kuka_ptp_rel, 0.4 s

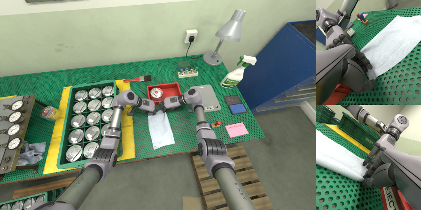R joints 41 -2 32 -125 90 72, 540 -3 20, -9 34 -93, -19 92 36, 0, tips 14 38 126, 21 49 125, 5 48 126, -12 43 56, -28 40 51. L joints 24 4 72 -137 91 97, 513 92 15, 2 -4 -100, -11 99 -4, 29, tips 15 -25 124, 22 -69 126, 5 -69 125, -11 -40 66, -27 -38 59. Torso joints 406. Base. Head 6 63. Camera 223 7 738, 44 5 -89, 11 -99 0

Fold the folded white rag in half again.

R: PTP_REL {A1 -0.04, A2 0.07, A3 0.10, A4 0.01, A5 0.08, A6 0.02}
L: PTP_REL {A1 -0.03, A2 -0.53, A3 -0.30, A4 0.04, A5 -0.49, A6 -0.09}
L: GRIP(10.3)
L: SET_thumb({thumb_x 1.5, thumb_y -6.5, thumb_z 0.8})
L: SET_index({index_x -1.0, index_y 7.6, index_z 0.1})
L: SET_middle({middle_x 0.0, middle_y 6.8, middle_z 0.5})
